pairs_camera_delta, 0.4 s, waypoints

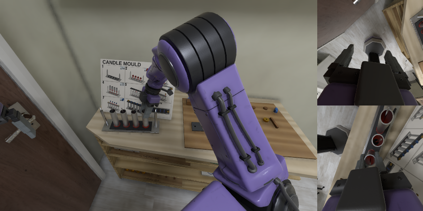R -67 36 638, -31 79 53, -46 -61 64, 29. L -412 98 362, 0 73 69, 83 -38 41, 94. Base. Head -34 43. Camera 1426, 0 -73 -69

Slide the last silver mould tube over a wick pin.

R: position x=+0 y=+6 z=+7 rotation rx=+0.0 ry=+0.1 rz=+0.0 grip=-10 | L: position x=+0 y=+0 z=+0 | base forward=+0 left=+0 turn_left=+0.0
